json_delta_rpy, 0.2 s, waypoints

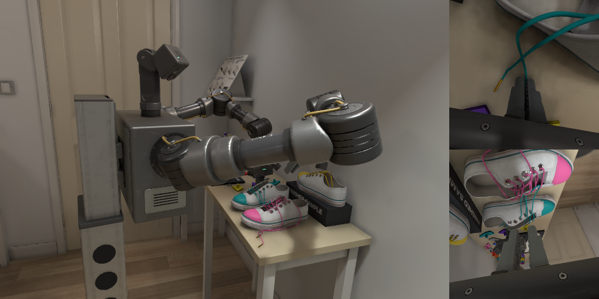R 468 -194 214, -3 59 -81, -100 -4 1, 12. L 546 87 18, 0 0 -100, -99 -11 0, 2. Base. Camera -154 -898 507, 45 86 -25, 89 -46 4

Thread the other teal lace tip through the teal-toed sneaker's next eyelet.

{"right": {"position": {"x": -0.5, "y": 0.0, "z": 0.4}}, "left": {"position": {"x": 0.2, "y": -0.1, "z": 10.8}, "rotation": {"roll": 0.0, "pitch": 0.1, "yaw": 0.0}, "grip": 0.00}, "base": {"forward": -0.1, "left": 0.0, "turn_left": 0.0}}
